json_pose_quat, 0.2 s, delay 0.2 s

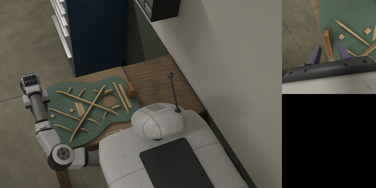R 652 360 78, -1 0 -100, 0 -100 0, 50. Base. Camera -342 364 1404, 54 -30 -78, -40 -91 7
{"arm": {"position": [0.652, 0.360, 0.078], "rotation": [0.002, 1.000, -0.002, -0.003], "gripper": 0.050}, "base": [0.000, 0.000, 0.000]}

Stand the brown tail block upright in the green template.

{"arm": {"position": [0.652, 0.360, 0.117]}}
